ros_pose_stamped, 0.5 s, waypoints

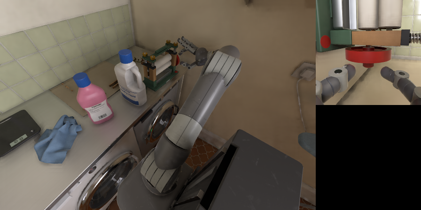R 400 -625 99, 93 18 -33, 34 -4 94, 41, tips 0 -33 176, 30 122 160, 0 31 178, -30 120 161. Base. Head -49 49. Camera -9 98 542, 43 -49 -76, -75 -66 0
pose: {position: {x: 0.3998, y: -0.6252, z: 0.0988}, orientation: {x: 0.548, y: 0.603, z: 0.466, w: 0.344}}
gripper: {position: 0.0411}
thumb: {thumb_x: 0.0000, thumb_y: -0.0333, thumb_z: 0.1755}
index: {index_x: 0.0303, index_y: 0.1216, index_z: 0.1598}
middle: {middle_x: 0.0000, middle_y: 0.0311, middle_z: 0.1782}
ring: {ring_x: -0.0303, ring_y: 0.1200, ring_z: 0.1612}
base: {forward: 0.0000, left: 0.0000, turn_left: 0.000}
head: {pan: -0.849, tilt: 0.860}

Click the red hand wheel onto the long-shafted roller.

pose: {position: {x: 0.3485, y: -0.6269, z: 0.1161}, orientation: {x: 0.548, y: 0.604, z: 0.467, w: 0.342}}
gripper: {position: 0.0416}
thumb: {thumb_x: 0.0000, thumb_y: -0.0341, thumb_z: 0.1751}
index: {index_x: 0.0303, index_y: 0.1255, index_z: 0.1560}
middle: {middle_x: 0.0000, middle_y: 0.0319, middle_z: 0.1780}
ring: {ring_x: -0.0303, ring_y: 0.1244, ring_z: 0.1572}
head: {pan: -0.847, tilt: 0.861}
